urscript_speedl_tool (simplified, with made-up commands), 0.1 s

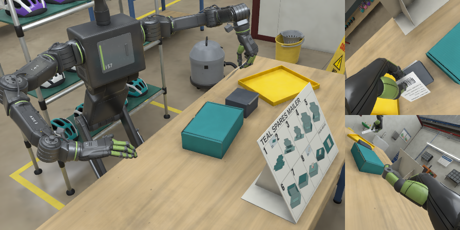R -226 745 872, 48 87 13, 83 -50 23, 22, tips 91 68 74, 21 104 125, 4 106 125, -13 107 122, -29 103 103. L 251 689 1405, -30 93 22, -75 -37 55, 0, tips 15 -46 122, 23 -55 125, 8 -55 126, -10 -43 56, -22 -42 51. Base. Camera 1768, -4 55 83, 100 7 0

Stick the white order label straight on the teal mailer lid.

right: speedl(in_tool([-0.001, 0.003, 0.002, 0.00, 0.00, 0.00]), a=5)
right: rq_move(196)
right: set_thumb([0.000, 0.000, 0.000])
right: set_index([0.000, 0.000, 0.000])
right: set_middle([0.000, 0.000, 0.000])
right: set_ring([0.000, 0.000, 0.000])
right: set_little([0.000, 0.000, 0.000])
left: speedl(in_tool([0.000, 0.000, 0.000, 0.00, 0.00, 0.00]), a=5)
left: rq_move(255)
left: set_thumb([0.000, 0.000, 0.000])
left: set_index([0.000, 0.000, 0.000])
left: set_middle([0.000, 0.000, 0.000])
left: set_ring([0.000, 0.000, 0.000])
left: set_little([0.000, 0.000, 0.000])
set_base([0.000, 0.000, 0.00])
